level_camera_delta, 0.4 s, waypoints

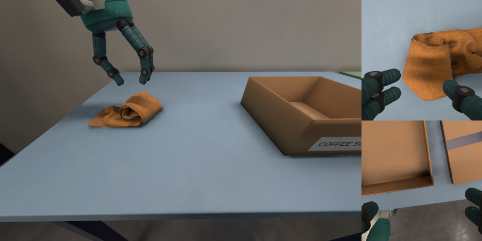R 368 -3 155, 0 100 -1, 100 0 -9, 100, tips 0 -59 146, 12 57 147, -12 58 147. L -113 87 277, 16 99 -3, -97 17 17, 48, tips 0 33 145, 12 -32 146, -12 -32 146. Base. Head 9 37. Camera 189, 0 61 80, 100 0 0

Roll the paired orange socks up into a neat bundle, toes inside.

R500500500500500500501t500500500i500500500m500500500 L539500500504508519503t500501500i500499500m500498500 B500500500
